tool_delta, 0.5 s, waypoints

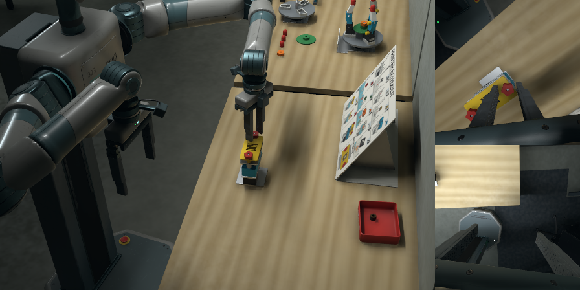R -240 970 1113, 0 100 0, -40 0 -92, 128. L 60 1194 1532, -1 100 0, 67 1 74, 39. Base. Camera 1333, -3 63 78, 100 5 0

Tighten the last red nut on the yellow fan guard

R500500500500500500500 L500501500499500359500
